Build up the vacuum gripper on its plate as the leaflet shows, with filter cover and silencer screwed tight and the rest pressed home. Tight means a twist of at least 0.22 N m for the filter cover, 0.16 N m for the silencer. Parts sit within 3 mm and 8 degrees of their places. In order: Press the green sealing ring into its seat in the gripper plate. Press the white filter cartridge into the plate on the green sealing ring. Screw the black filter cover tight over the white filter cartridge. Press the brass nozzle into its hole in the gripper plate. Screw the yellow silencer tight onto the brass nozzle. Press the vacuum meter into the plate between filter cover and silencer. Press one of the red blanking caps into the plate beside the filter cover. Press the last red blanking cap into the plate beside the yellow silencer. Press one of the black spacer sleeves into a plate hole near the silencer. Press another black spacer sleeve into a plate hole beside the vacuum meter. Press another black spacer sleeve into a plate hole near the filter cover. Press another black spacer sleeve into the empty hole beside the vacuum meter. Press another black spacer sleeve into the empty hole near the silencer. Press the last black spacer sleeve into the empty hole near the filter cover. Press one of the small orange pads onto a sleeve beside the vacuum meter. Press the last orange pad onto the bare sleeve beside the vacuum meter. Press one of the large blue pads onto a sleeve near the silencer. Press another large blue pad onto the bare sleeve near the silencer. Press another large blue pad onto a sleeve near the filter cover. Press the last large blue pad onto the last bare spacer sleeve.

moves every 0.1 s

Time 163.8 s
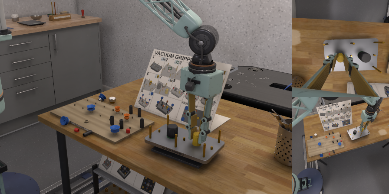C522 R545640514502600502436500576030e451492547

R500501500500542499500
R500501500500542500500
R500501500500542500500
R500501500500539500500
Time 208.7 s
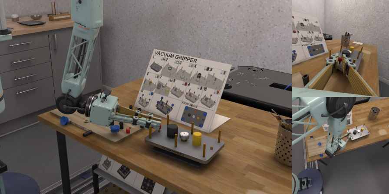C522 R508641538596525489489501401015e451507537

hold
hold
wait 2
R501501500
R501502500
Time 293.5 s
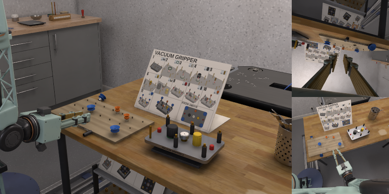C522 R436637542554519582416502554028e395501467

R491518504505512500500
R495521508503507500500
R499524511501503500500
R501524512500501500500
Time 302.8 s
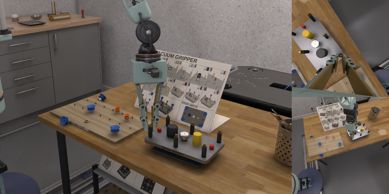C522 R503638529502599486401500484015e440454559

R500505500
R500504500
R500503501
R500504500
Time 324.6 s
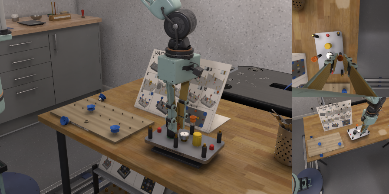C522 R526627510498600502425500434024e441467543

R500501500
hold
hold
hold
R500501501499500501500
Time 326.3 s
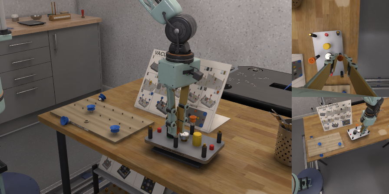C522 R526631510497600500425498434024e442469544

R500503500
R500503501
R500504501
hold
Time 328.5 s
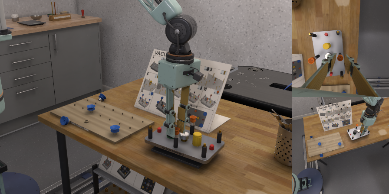C522 R525631510497600500425497434038e443470544

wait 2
R500498500
R500496500
R500490500
R500486500
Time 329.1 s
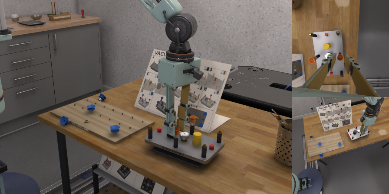C522 R525629510497600500425497434038e442469544

R500485500
R500488500
R500493500
hold
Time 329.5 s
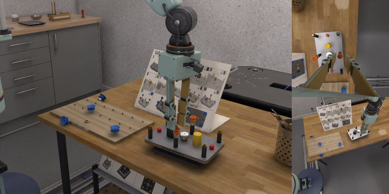C522 R525624510497600500425497434038e441465544

hold
hold
hold
R499496501
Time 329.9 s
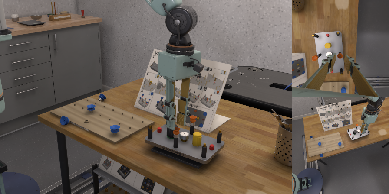C522 R525624510497600500425497434038e441465544

R497491503
R489486509500501499500
R480484515500502500504
R470487522500502500500
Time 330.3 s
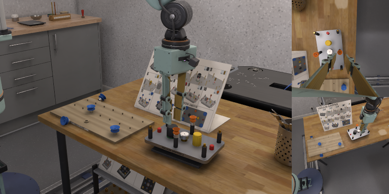C522 R521620513498600500424498435038e438458547

R463494527501502500500
R458503529501503500500
R457507529501503501504
R458510530502503502500
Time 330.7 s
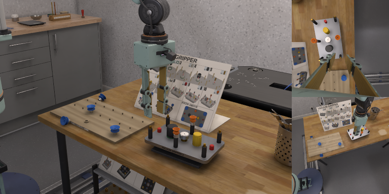C522 R507619523500600499422499437046e432444552

R458511530502503502503
R458512530502504502500
R457512530502503501503
R459513529502503501500
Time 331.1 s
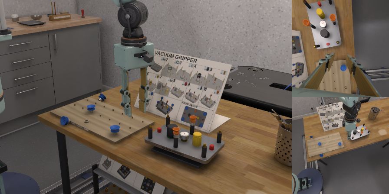C522 R489624535500600501419500441052e429438556

R460514528
R464518526501502502500
R468521522
R477524516
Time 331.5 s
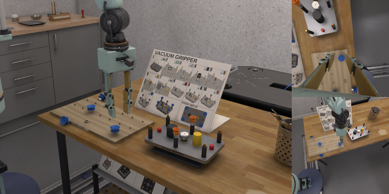C522 R473630546500600501417501444052e429436560

R486527510
R493528505
R498526502
R500523501
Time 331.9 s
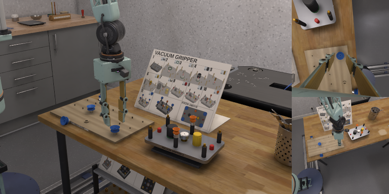C522 R468642550499600502417500444052e434444560

R501519500
R500515500
R500511500
R499508500
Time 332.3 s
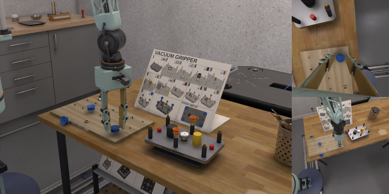C522 R468649550498600502417500443052e438450559

R500505500
R500502500
hold
R500500500
hold
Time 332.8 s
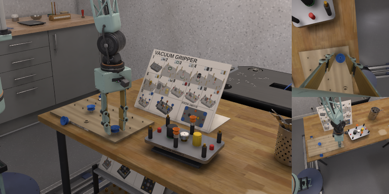C522 R468650550499600502417500443052e438451559

R500500500500500500477
hold
hold
hold
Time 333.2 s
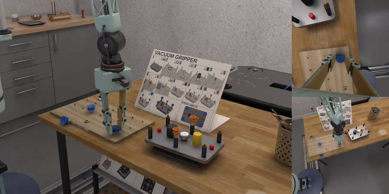C522 R468650550499600502417500444038e438451559

hold
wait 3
R500499500
R500496500
R500491500
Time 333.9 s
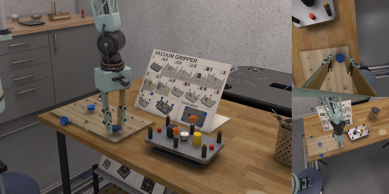C522 R468649550499600502417500444037e438451559

R500487500
R500480500
R500474500
R504468499
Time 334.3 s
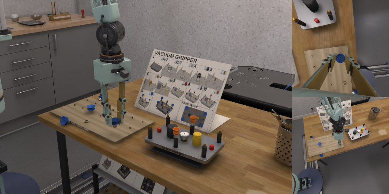C522 R468640550499600502417500444037e434444560

R509466497
R517463494
R525461491
R531464489501501501500
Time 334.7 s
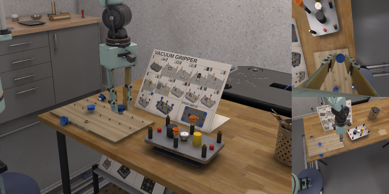C522 R476625547499600502417500444037e428434561

R536469487
R541479486500502500500
R546488484
R548496484
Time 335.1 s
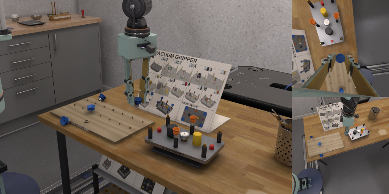C522 R493616542497600503416499445037e428434561

R550500483499501498500
R551501482499502498500
R552501482
R552501482499502498500
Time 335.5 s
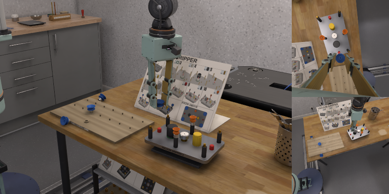C522 R514616535496600503415498447037e435446558

R551501482499502497500
R551502481
R551502481499501497500
R551501482499502498500
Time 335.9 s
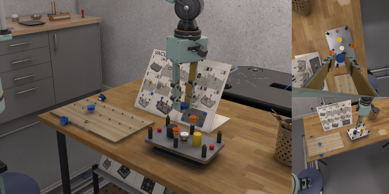C522 R535616528496600503414498449037e443461556

R551502482
R550503483499501497500
R548506484499501497500
R543510486
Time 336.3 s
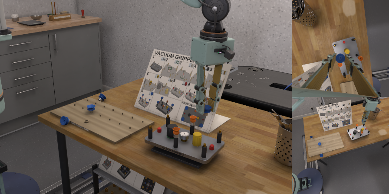C522 R555616522496600503413498450037e451484553

R537515487499501497500
R528518490
R519519493
R511519497
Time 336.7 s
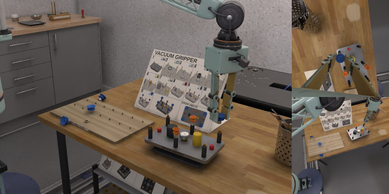C522 R565622518498600502413499451037e456508551

R505517499
R502512500
R501507500
R500504500
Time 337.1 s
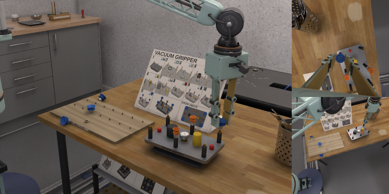C522 R565627518499600502413500451037e456512551

hold
hold
hold
hold
R501501500
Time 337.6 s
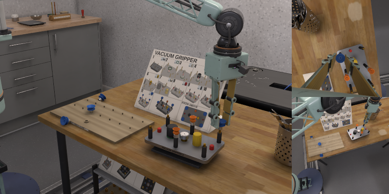C522 R565627518499600502413500451037e456511551

R501502500
R501503500
R500503500
R500503500
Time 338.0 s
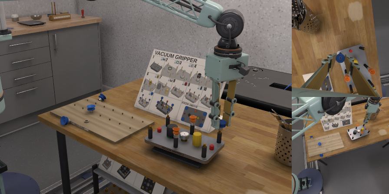C522 R566628518499600502413500451037e456513551

R500503500
R500503500
R500504500
R500505500
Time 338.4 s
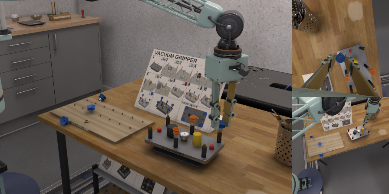C522 R566629518499600502413500451037e456514551

R500506500
R500503500
R501501500
R501502500
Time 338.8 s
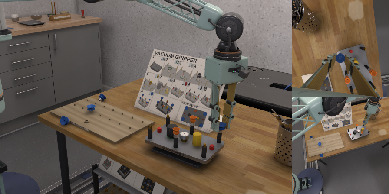C522 R566630518499600502413500451037e456515551

R500503500
R500504500
R500503500
R501504500
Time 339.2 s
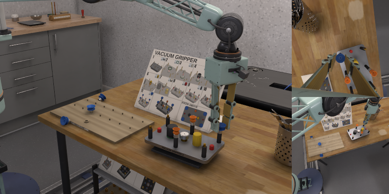C522 R566631518499600502413500451037e456515551

R500505500
R500506500
hold
hold
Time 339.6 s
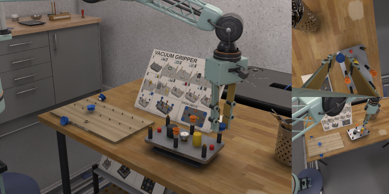C522 R566631518499600502413500451037e457515551

R501503500
R501501500
R501499500
R500498500
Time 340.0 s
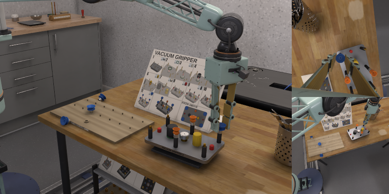C522 R566631518499600502413500451037e456515551

hold
hold
R501499500
R501499500500500500515
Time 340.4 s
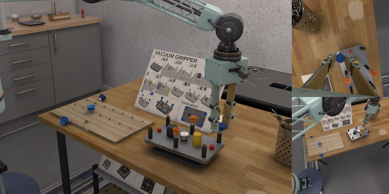C522 R566631518499600502413500451037e456515551

R501500500500500500514
hold
hold
R499500500
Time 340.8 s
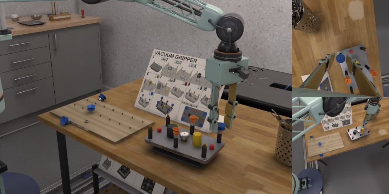C522 R566631518499600502413500451052e457516551

R499498500
R500496500
R500491500
R500487500
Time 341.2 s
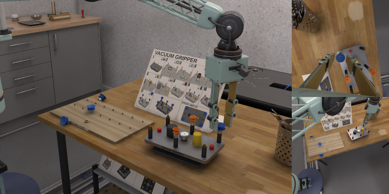C522 R566628518499600502413500451052e456514551

R500484500
R500487500
hold
hold
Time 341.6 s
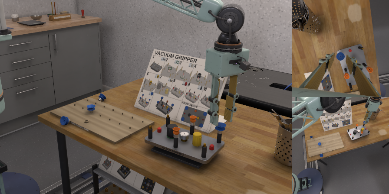C522 R566624518499600502413500451052e456510551

R500500500
hold
hold
hold
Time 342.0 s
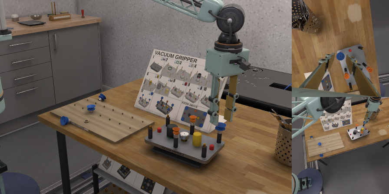C522 R566624518499600502413500451052e456510551

R500496500
R498490501
R493483505
R485480510500499500500
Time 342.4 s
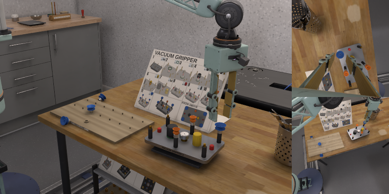C522 R564620519499600502413500451052e455505552

R477482515
R470486519500498500500
R465492524500498501500
R460496527500497501500
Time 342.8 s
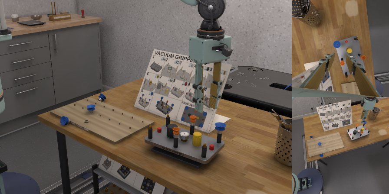C522 R553615526500600502414501449052e450478556

R457501530501497502500
R456504531501497502500
R456504530501498502500
R456504529501497502500
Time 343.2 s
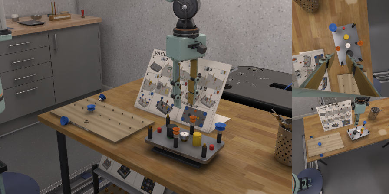C522 R535616538501600501416501445052e443458562

R456504529501497503500
R456505530501497503500
R456505530
R456505529501498502500
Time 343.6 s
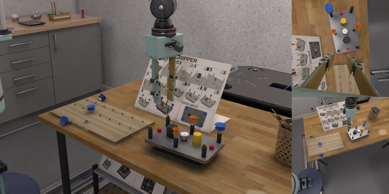C522 R514618552501600501419501442052e437445568

R457506529501497503500
R457505530501497503500
R457505530501497503500
R457506529501497502500
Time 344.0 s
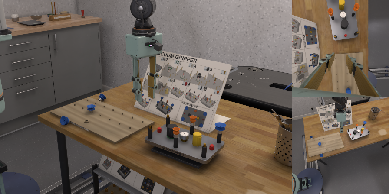C522 R496620564500600501421501438052e432437574

R457506530501497502500
R457506530501497502500
R457505529501497502500
R457505529
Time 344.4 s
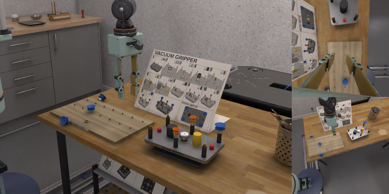C522 R477623576500600501424501435052e429430581

R457505528501498502500
R456506529501497502500
R456506529501497502500
R456505529501497502500
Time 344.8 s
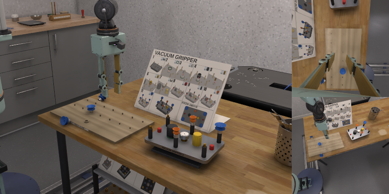C522 R461625586500600501426501433052e427427589

R457506528501497502500
R458509527
R461513525500498502500
R466517523
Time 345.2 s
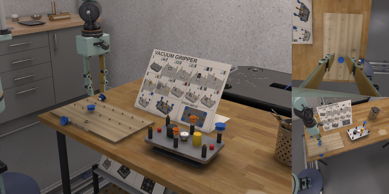C522 R442629598500600502429501430052e427426597

R474522517
R482525512
R490526507
R497526503
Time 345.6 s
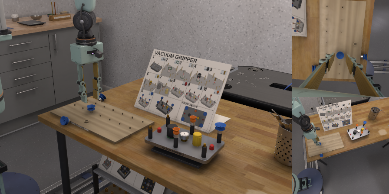C522 R435640603499600501429500430052e433435603

R500524501
R501521500
R501517500
R500514500
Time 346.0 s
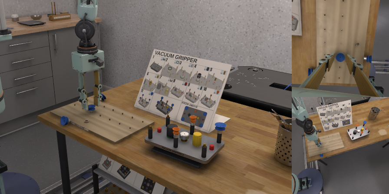C522 R435647603498600501429500430052e439444603

R499510501
R499506500
R500503500
hold
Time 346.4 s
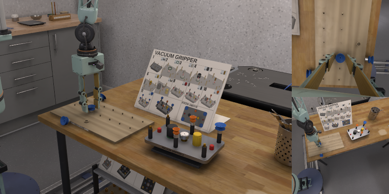C522 R435651603498600502429500430052e441448603

hold
R500500500500500500477
hold
hold
hold
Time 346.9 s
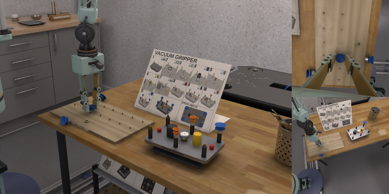C522 R435651603498600502429500430038e441448604

hold
hold
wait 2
R500498500
R500495500
